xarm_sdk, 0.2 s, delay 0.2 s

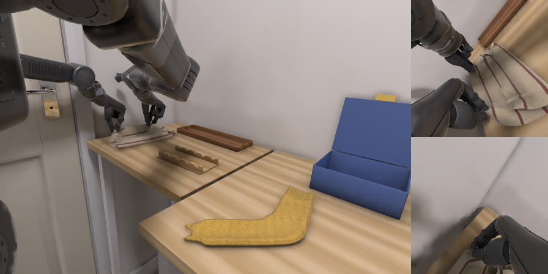R 699 -271 40, 14 11 -98, 73 -69 2, 0, tips 14 39 126, 24 50 126, 6 51 126, -10 42 58, -22 41 53. L 627 -145 40, 19 10 -98, -57 82 -2, 0, tips 14 -38 126, 24 -49 125, 6 -49 127, -10 -42 58, -21 -41 53. Base. Camera -242 -285 273, 93 -22 -30, -22 -97 3
right.set_servo_cartesian([698.9, -271.0, 40.2, 178.7, -10.1, 47.0])
right.set_gripper_position(0)
right.move_thumb(14.1, 38.9, 125.7)
right.move_index(24.0, 49.9, 125.6)
right.move_middle(6.0, 51.4, 126.0)
right.move_ring(-9.9, 41.6, 58.1)
right.move_little(-21.6, 41.3, 52.8)
left.set_servo_cartesian([627.5, -144.5, 39.5, -178.6, 12.2, -145.0])
left.set_gripper_position(0)
left.move_thumb(14.5, -38.3, 125.6)
left.move_index(24.3, -49.3, 125.4)
left.move_middle(6.2, -49.4, 127.3)
left.move_ring(-10.2, -41.6, 58.1)
left.move_little(-21.5, -40.8, 53.0)
base.move(0.0, 0.0, 0.0)

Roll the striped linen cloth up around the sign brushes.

right.set_servo_cartesian([671.1, -290.9, 63.8, 179.7, -11.9, 38.0])
right.set_gripper_position(5)
right.move_thumb(15.1, 50.5, 122.4)
right.move_index(22.3, 44.5, 124.2)
right.move_middle(6.3, 46.8, 124.3)
right.move_ring(-10.0, 41.8, 57.8)
right.move_little(-20.6, 40.6, 52.7)
left.set_servo_cartesian([596.0, -165.9, 69.3, -179.9, 12.5, -145.3])
left.move_thumb(15.5, -50.9, 121.8)
left.move_index(23.3, -46.3, 124.4)
left.move_middle(5.5, -42.7, 124.0)
left.move_ring(-10.6, -41.6, 57.8)
left.move_little(-20.6, -40.6, 53.0)
